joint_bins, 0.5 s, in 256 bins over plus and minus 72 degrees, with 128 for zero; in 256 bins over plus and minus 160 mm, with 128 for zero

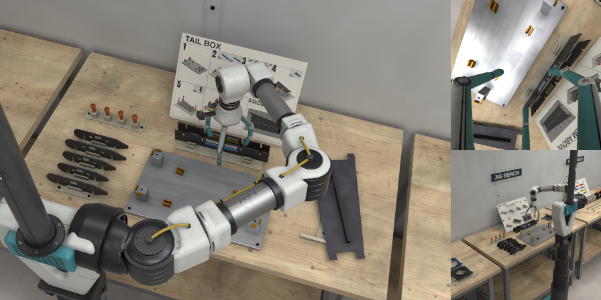R joints 91 48 -99 86 -89 83 -143, 563 -229 136, 0 0 -100, 100 1 0, 115, tips 0 -63 200, 56 32 200, -56 32 200. Torso joints 484. Base. Camera -379 -410 1446, 57 11 -81, 27 -96 6

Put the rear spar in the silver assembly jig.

126 123 128 120 128 127 125 105 128 144 128 115 121 128 141 121 128 128 128 128 128
